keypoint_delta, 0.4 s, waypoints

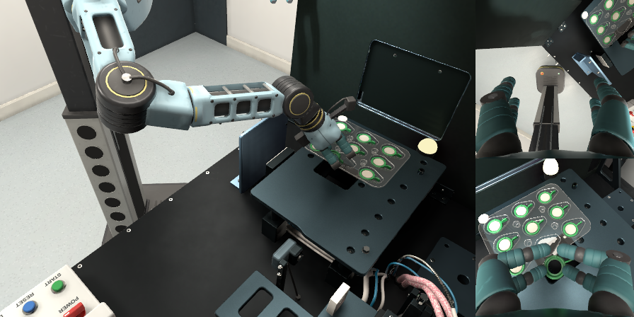R 233 599 634, 61 78 13, 21 0 -98, 6, tips 19 -12 106, 19 10 105, -19 18 110, -19 -19 110. L 95 344 942, 0 100 0, 3 0 -100, 112, tips 19 66 131, 19 -66 131, -19 -66 131, -19 66 131. Camera 786, -1 70 72, 100 1 0

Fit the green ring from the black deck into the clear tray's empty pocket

R537515519489498525496498536t500500501i500500500m500491496r500509496 L500500500499500500499500500
